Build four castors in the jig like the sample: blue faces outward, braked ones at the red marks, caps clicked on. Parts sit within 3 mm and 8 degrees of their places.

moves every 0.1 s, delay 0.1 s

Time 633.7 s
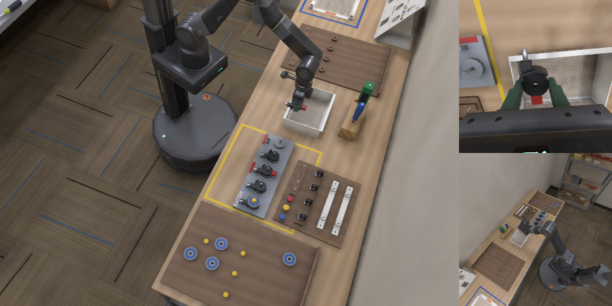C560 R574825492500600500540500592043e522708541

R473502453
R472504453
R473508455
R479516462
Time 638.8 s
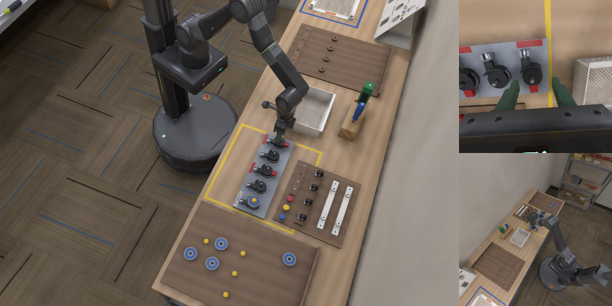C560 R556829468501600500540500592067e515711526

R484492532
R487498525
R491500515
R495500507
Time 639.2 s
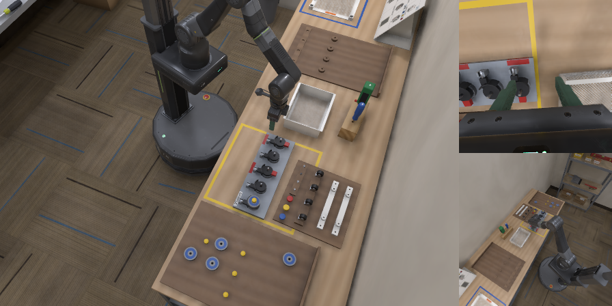C560 R550828478501600500540500592067e511704533

hold
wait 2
B501498500
B502493500
B504486500
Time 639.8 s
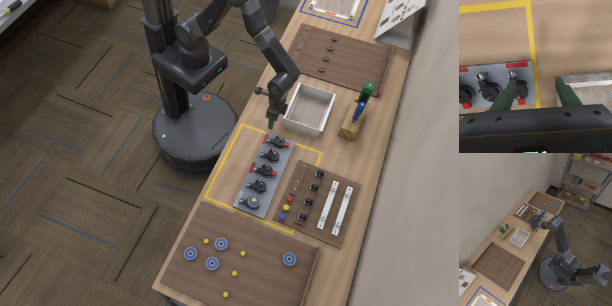C560 R550828478500600500540500592067e510704532

B506478500
B509471500
B511464500
B512458500
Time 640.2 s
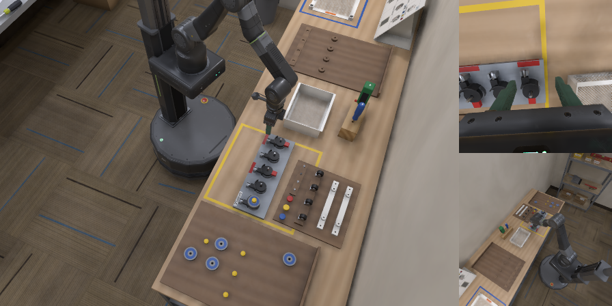C560 R545828468500600500540500592067e506704520

B514453501
B516448501
B517443500
B518439500
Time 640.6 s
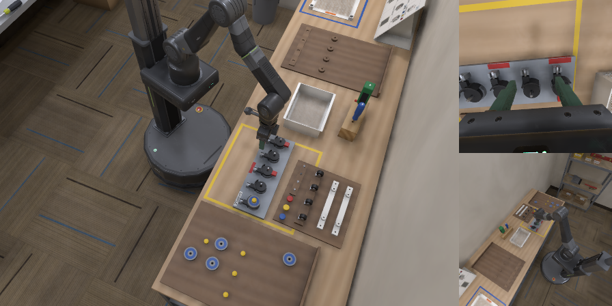C560 R537828448500600500540500592067e496704498

B519436500
B520434500
B520433500
B520433501
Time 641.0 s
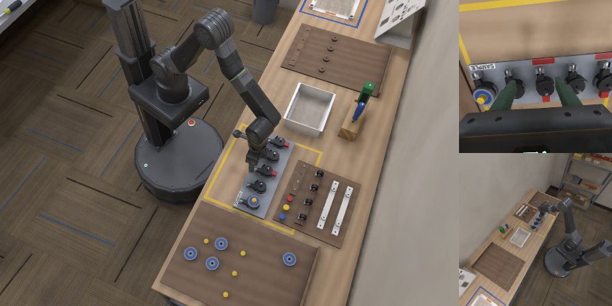C560 R525828420500600500540500592067e485704471

B520433501
B520434500
B519436500
B518439500
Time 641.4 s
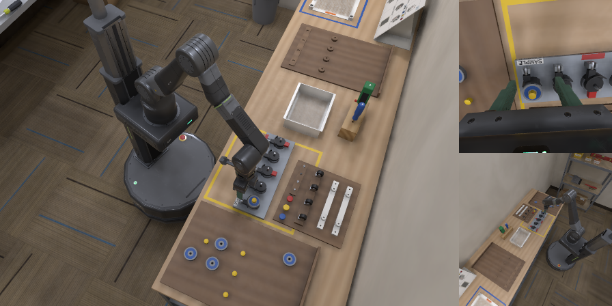C560 R513828392500600500540500592067e473704443

B517443500
B516447501
B514452501
B512458500
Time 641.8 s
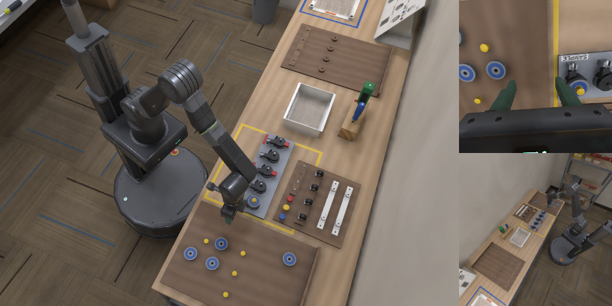C560 R503828368500600500540500592067e463704420

B511464500
B509471500
B507478500
B504485500
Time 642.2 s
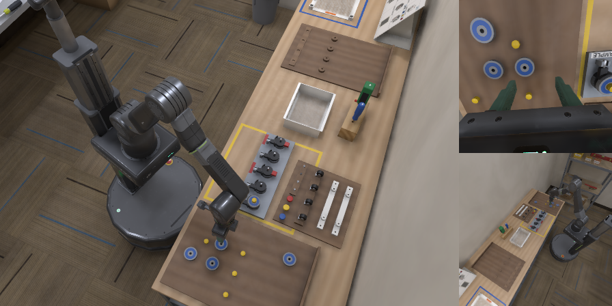C560 R497828354500600500540499592067e458704407

B502492500
hold
hold
hold
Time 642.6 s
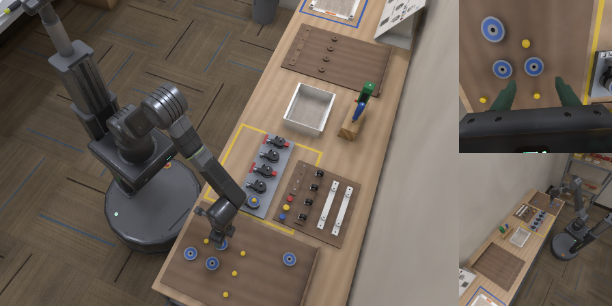C560 R496828351500600500540500592067e457704405

hold
R499500500
R499504501
R498510501
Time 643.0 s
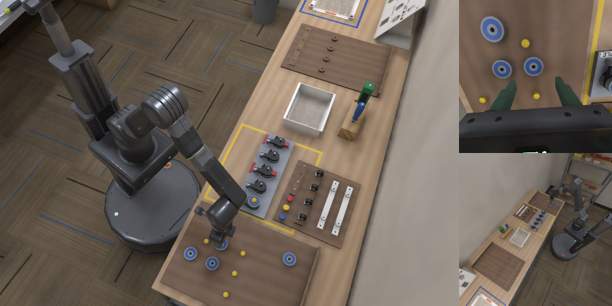C560 R496828351500600500540500592067e457705405

R496518501
R495524500
R496526500
R497527501
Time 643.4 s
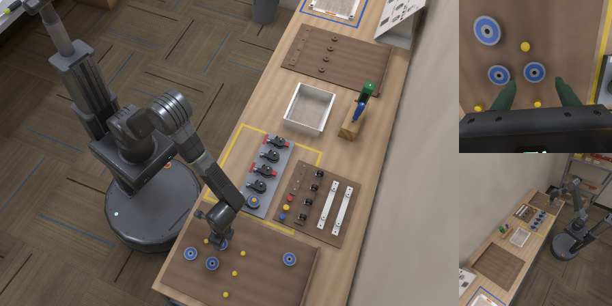C560 R495838351500600500540500592067e461709401

R498526501
R499525500
R499519500
R499511500
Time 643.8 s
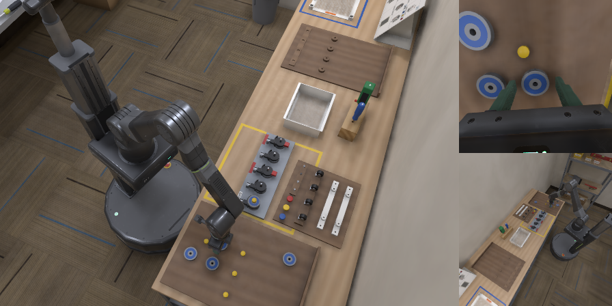C560 R494849351500600500540500592067e465715397

R499504501
hold
hold
R500499500500500500469
hold
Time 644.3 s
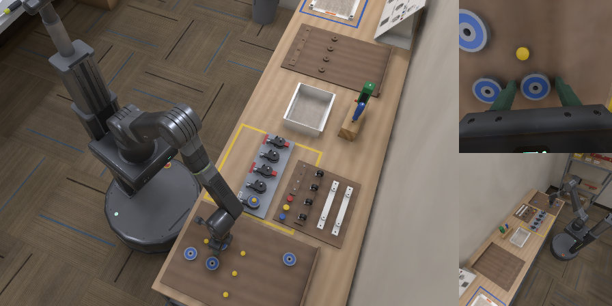C560 R494850351500600500540500592067e466716397

hold
hold
hold
hold
hold
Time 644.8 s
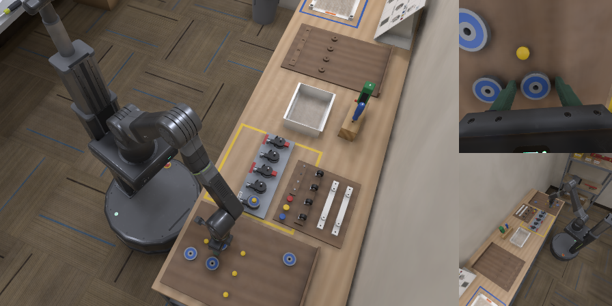C560 R494850351500600500540500592052e466716397

hold
hold
hold
R499493500
R500484501
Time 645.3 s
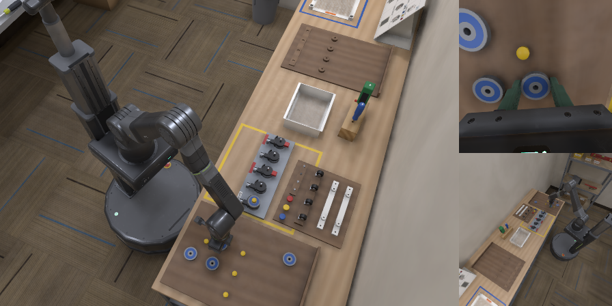C560 R494849351500600500540500592049e466715397

R501471505
R504462512
R510463525
R517472537
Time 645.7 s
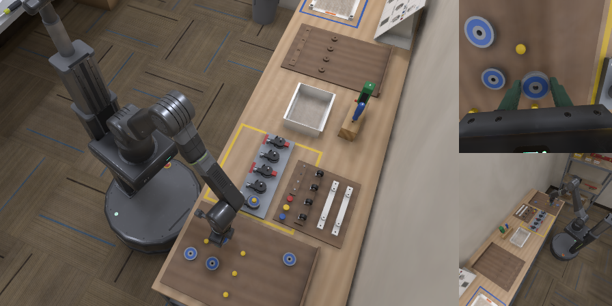C560 R497835357501600500540500592049e461706406

R523483542
R527491544
R528496546
R527499547
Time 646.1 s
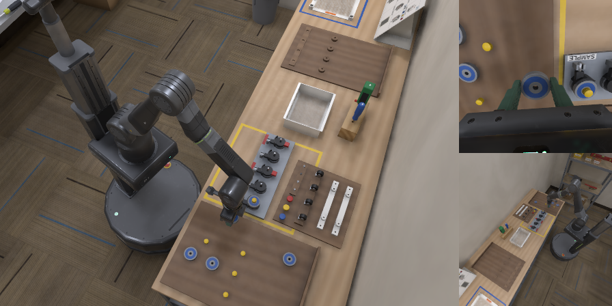C560 R508830376500600500540500592049e463702418

R526499547
R526497547
R526497548
R526498549
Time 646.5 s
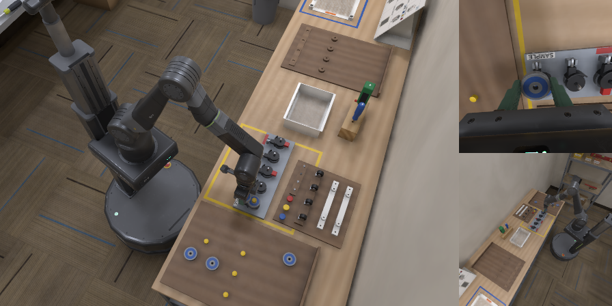C560 R520830397500600500540500592049e467702430

R526499549
R526498548
R525499547
R525500546
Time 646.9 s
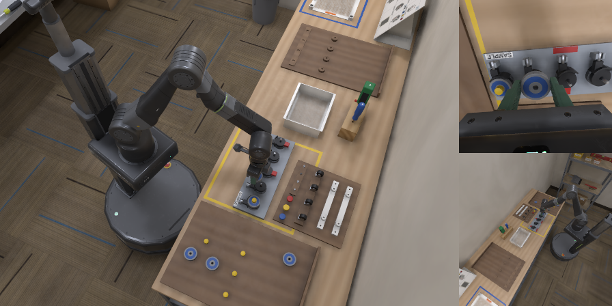C560 R531829418500600500540500592049e472703441

R526500546
R528500546
R528501546
R528500546500500500500
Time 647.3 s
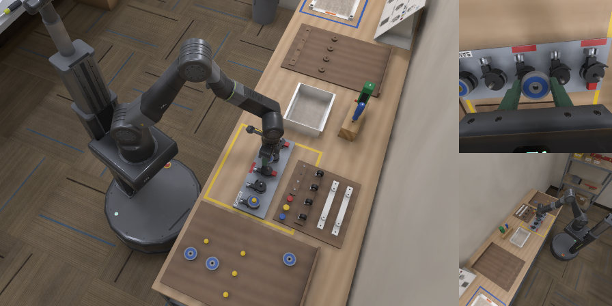C560 R544830439500600500540500592049e477708452

R527501547
R526502546
R522505540
R517509531
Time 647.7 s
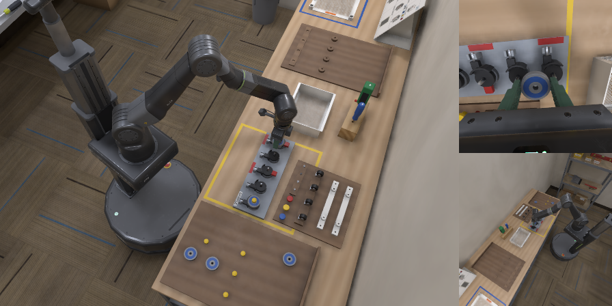C560 R555832459499600499540501592049e483715463

R508510518
R501509506
R498505500
hold
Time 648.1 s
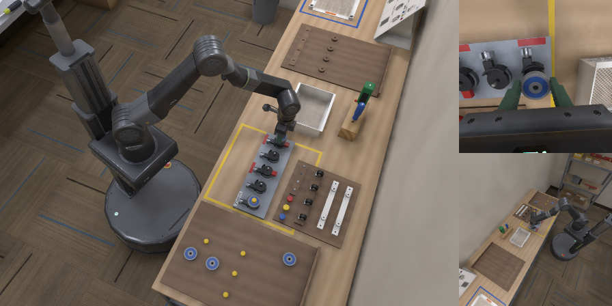C560 R558836463500600500540500592049e486718465

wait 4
R498499499
hold
hold
hold
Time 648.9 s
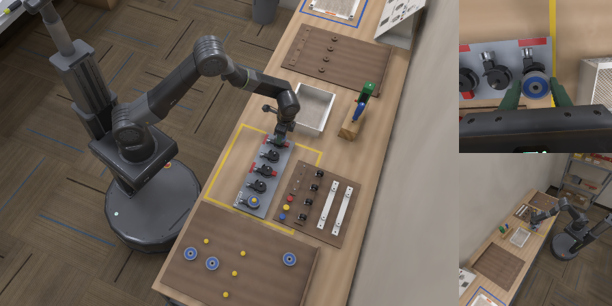C560 R557836463500600500540500592049e486718465

R499499499
hold
R498500499
R498501500
R499502500
R499503499
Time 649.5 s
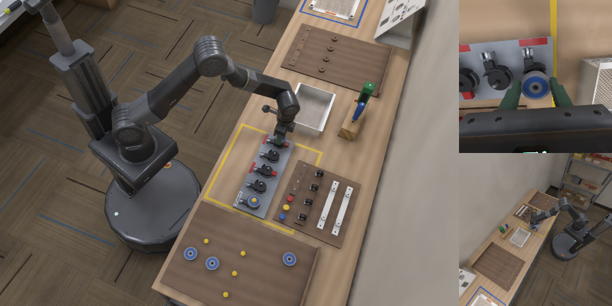C560 R557836463500600500540500592049e486718465

R499503499
R499502500
hold
hold
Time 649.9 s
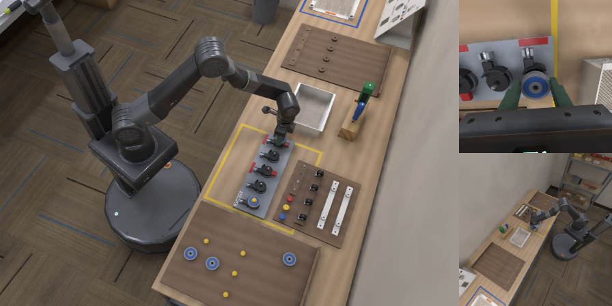C560 R557838463500600500540500592049e487719465

hold
R498504500
R498509500
R498510500
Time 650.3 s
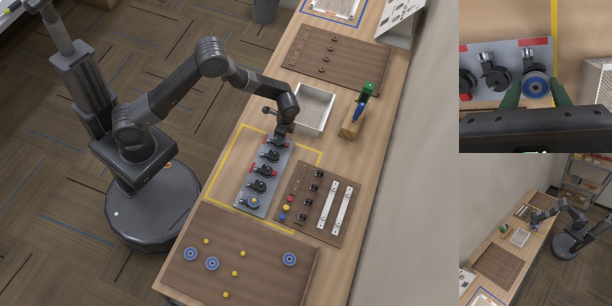C560 R557839463500600500540500592049e488720465

R499507500
R499506500
R498506500501500499514
R498501499500500500512
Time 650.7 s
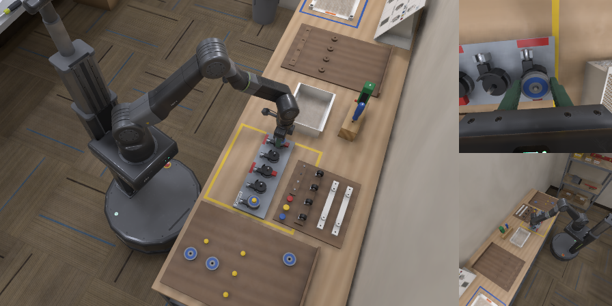C560 R557842463500600500540500592049e488721465

hold
R499500500500500500500
hold
hold
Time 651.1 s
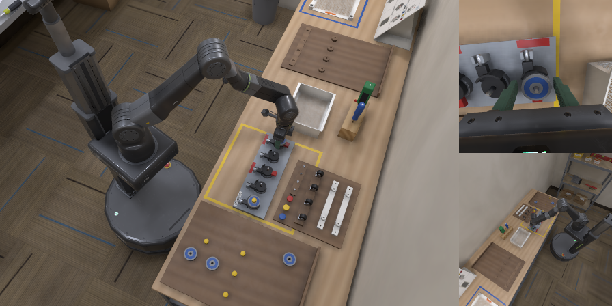C560 R557843463500600500540500592061e489721465

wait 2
R499492499
R499485499
R499478497
R498476492500500500506
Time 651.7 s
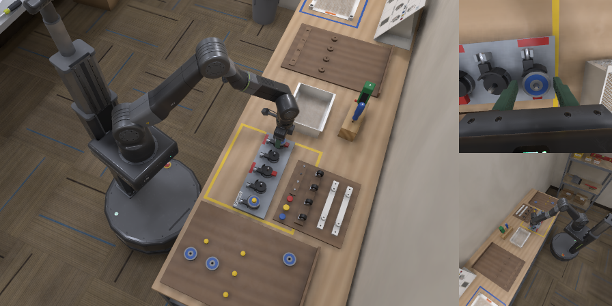C560 R557838462500600500540500592061e486718465

R498481475
R498490459
R500495449
R500496447
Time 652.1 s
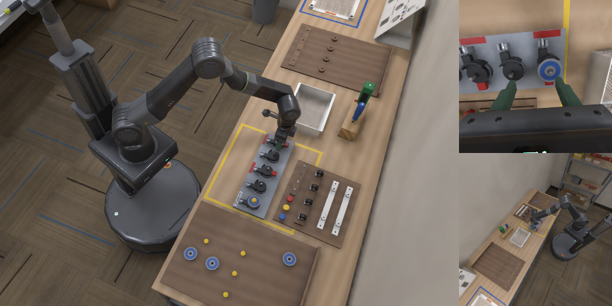C560 R557832449500600500540500592067e485715456

R499497446
R498497446
R498498445
R499499445
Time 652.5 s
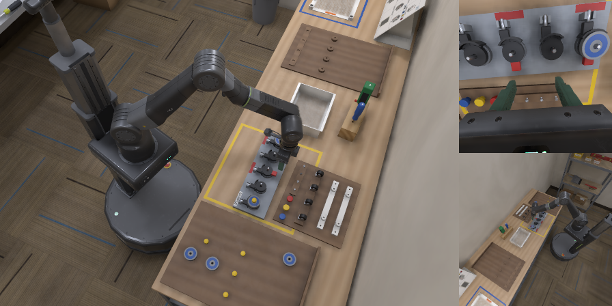C560 R557831425500600500540500592067e486716443

R499500445
R499500445
R499499445
R498499445
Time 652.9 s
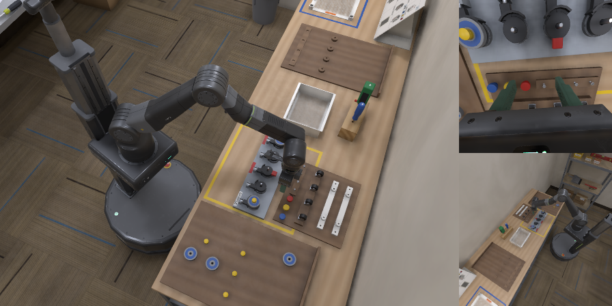C560 R558831401500600500540500592067e488721430

R499499445
R500498444
R499499444
R497500444
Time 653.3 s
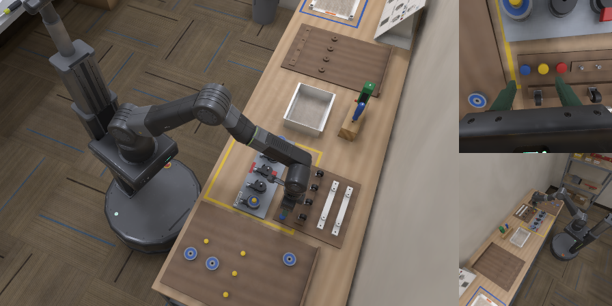C560 R558831376500600500540500592067e489728417

R497499445
R498499446
R500505448
R501512451
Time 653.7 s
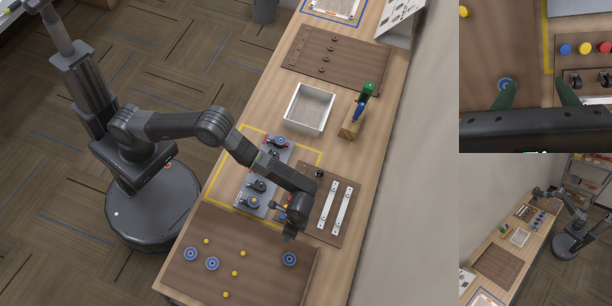C560 R558831352500600500540500592067e490739404

R500522461
R498528474
R498524487
R499516496
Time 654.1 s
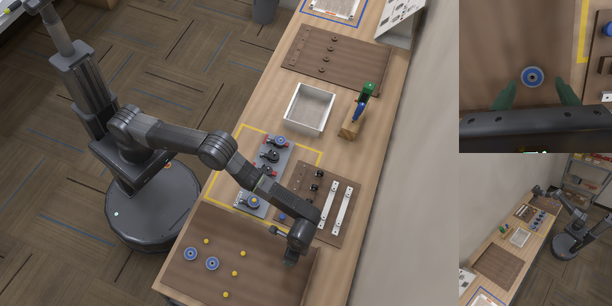C560 R558841337500600500540500592067e493753395

R499507500
hold
hold
hold
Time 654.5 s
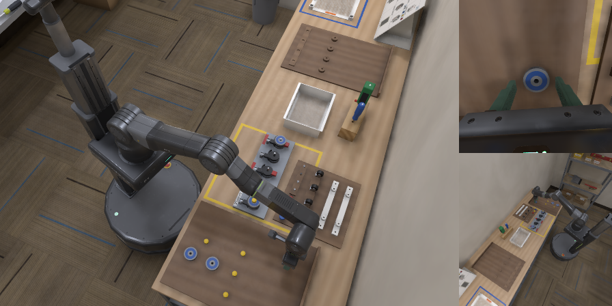C560 R558844336500600500540500592067e493754395

hold
R500500501
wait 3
R500505501
R501510501
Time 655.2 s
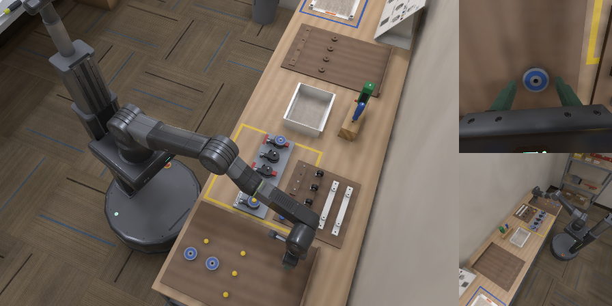C560 R558845337500600500540500592067e493755395

R500512501
R500509501
R499505501
hold
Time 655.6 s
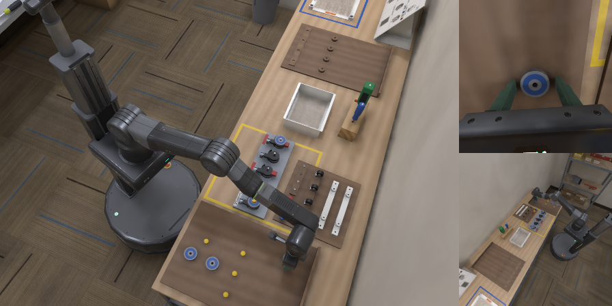C560 R559850337500600500540500592067e494758395

R499499500
R499499500500500500469
hold
hold
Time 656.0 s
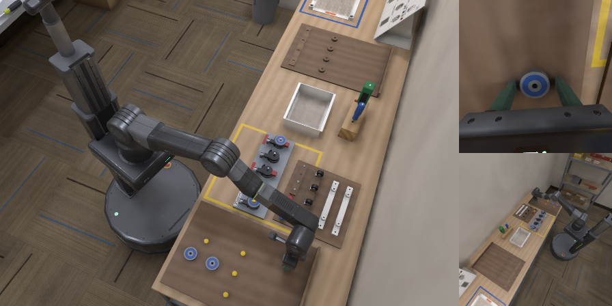C560 R559850337500600500540500592067e494758395

hold
hold
hold
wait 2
R499492500
